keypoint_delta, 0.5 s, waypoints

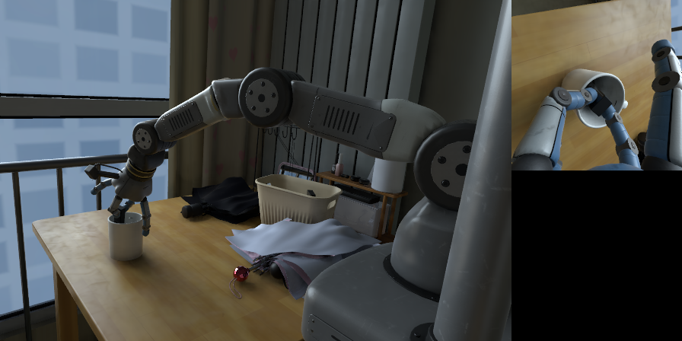R -288 305 785, -43 84 33, 35 -18 92, 7, tips 0 -9 122, 76 0 122, 0 11 122, -75 0 122. Camera 427, 2 23 97, 100 -7 0

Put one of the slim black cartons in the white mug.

R500502500502499507498501494t500499500i500500500m500501500r500500500
